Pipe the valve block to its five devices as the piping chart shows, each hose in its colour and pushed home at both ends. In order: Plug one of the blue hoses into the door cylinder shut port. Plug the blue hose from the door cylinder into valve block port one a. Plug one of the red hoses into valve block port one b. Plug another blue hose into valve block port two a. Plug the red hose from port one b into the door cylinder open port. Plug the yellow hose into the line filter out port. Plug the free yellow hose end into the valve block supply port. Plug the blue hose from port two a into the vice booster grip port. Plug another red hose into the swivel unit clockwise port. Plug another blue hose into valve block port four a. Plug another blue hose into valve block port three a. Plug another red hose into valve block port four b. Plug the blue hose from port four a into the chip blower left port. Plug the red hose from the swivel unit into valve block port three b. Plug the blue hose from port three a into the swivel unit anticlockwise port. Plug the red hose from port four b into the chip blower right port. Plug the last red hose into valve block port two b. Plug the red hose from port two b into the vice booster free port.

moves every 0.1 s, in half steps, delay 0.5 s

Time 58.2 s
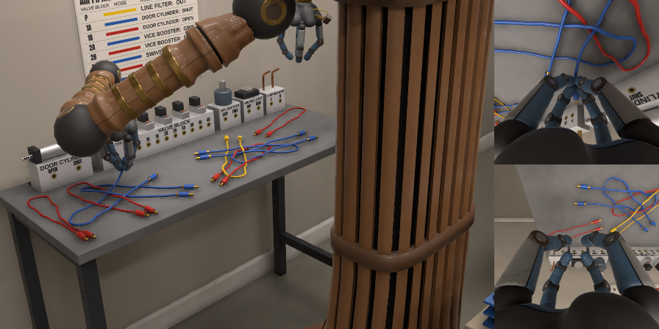C524 R539623757492599507400492504033t500474678i526500679m500526679r474500679e636602739 L402675661499598519432513428001t500508680i513496680m503488675r489501675e414607546

L467506486492460498500
L463510499491466495500
L459512511489474495500
L460512521488484492500t500472480i460503470m497526481r525499481
L466510529490492493500t500475483i463503474m497522485r522499485
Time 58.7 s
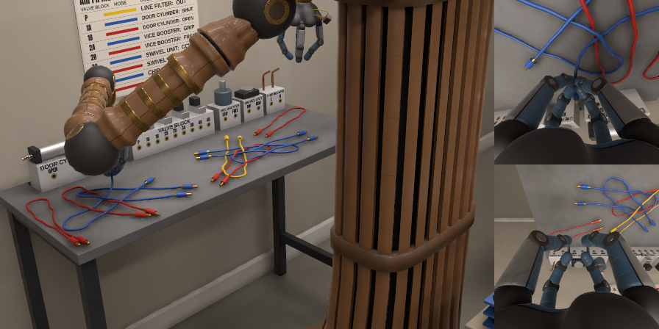C524 R539623757492599508400492504033t500474678i526500679m500526679r474500679e636602739 L394676653491598519470515406000t500508680i513497680m503489674r490501674e420614537

L473506527493496494500t500481488i471503482m497515491r515499491
L482504518495500496500t500482489i472503483m497513492r513499492e483482541
L491500508t500482489i473503484m497512493r512500493e489486524
L499498502t500484490i476503486m497510494r510500494
hold
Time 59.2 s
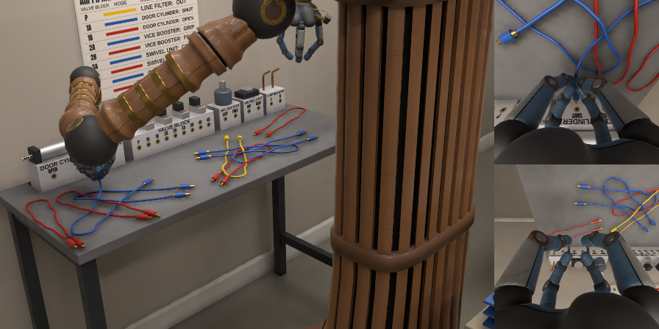C524 R539623757492599508400492504033t500474678i526500679m500526679r474500679e636602739 L384679655494600507495507400000t500508680i513497680m503489674r490501674e418613548

hold
hold
L493498504497498497500
L486498511493498494500
L485498514493500494500
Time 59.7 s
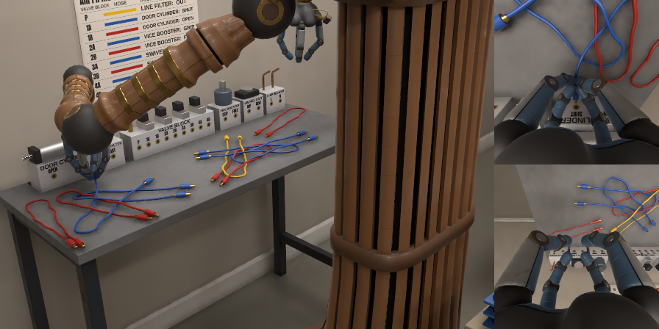C524 R539623757492599508400492504033t500474678i526500679m500526679r474500679e636602739 L380680659496600504495504400000t500509680i514497681m503489675r489500675e414610556

L488496513495500496500
L491496510
L494498507500500500500
L494498505
L494496507t500482489i473502484m497512493r512499493
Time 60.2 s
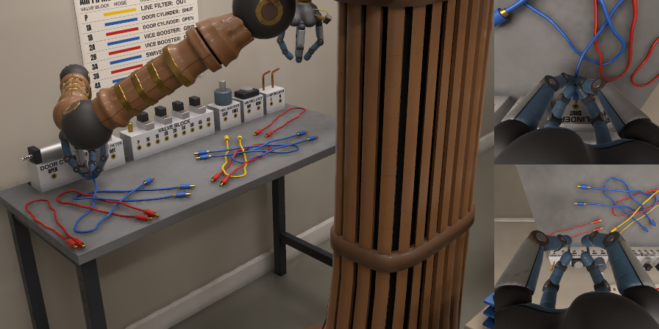C524 R539623757492599508400492504033t500474678i526500679m500526679r474500679e636602739 L378680660499600501496501400000t500509680i514498681m503489675r489500675e413609560

L491496508t500479487i469502480m497515490r515499490
L491496508t500476485i466502477m496518488r519499487
L493496508t500473482i462502473m496521485r522499484
Lt500471480i459502469m496524482r525498481
Lt500468477i456502465m496527478r528498478
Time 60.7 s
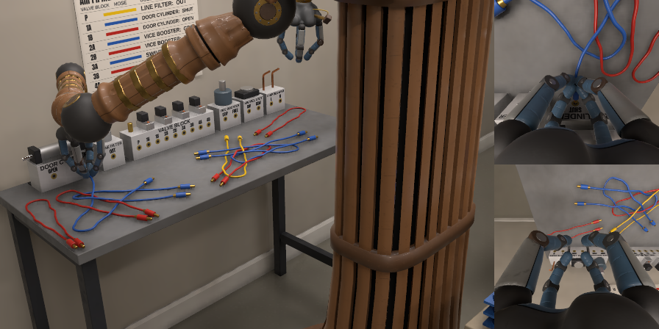C524 R539623757492599508400492503033t500474678i526500679m500526679r474500679e636602739 L376680662501600499496499400001t500509680i514498681m503489675r489501675e412607565

hold
hold
L499496502
L506496495
L512498489m496527479
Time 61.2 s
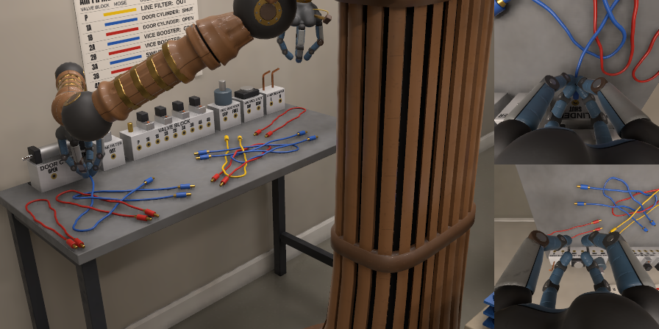C524 R539623757492599508400492503033t500474678i526500679m500526679r474500679e636602739 L376680663501600498496498400000t500509680i514498681m504490674r490502674e412606566

L515498486
L513496483t500474482i462502473m496521485r522499484
L510496486t500480487i470502481m496514491r515499490
Lt500483490i475502485m496509494r509499494
hold
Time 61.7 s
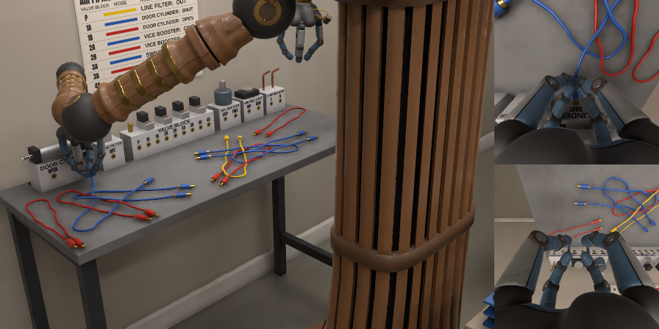C524 R539623758492599507400492504033t500474678i526500679m500526679r474500679e636602739 L377680663501600499496499400000t500508680i513498681m504490674r490501674e412607565

Lt500483490m496509494
Lr510500494
hold
hold
L498500499
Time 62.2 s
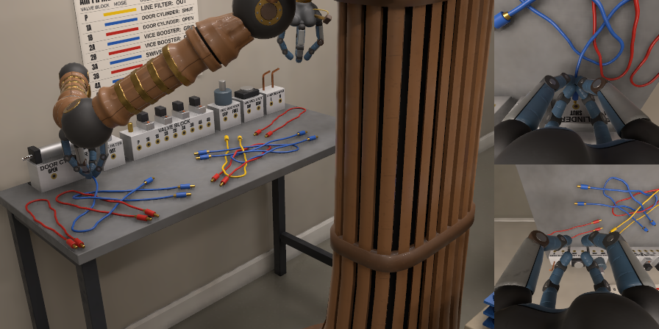C524 R539623757492599508400492504033t500474678i526500679m500526679r474500679e636602739 L379680660500600499496499400000t500509680i514498681m504489674r489500675e413608561

L493502504
L490500505
L492498506e493488517
L494498507
L494498507
L494498507
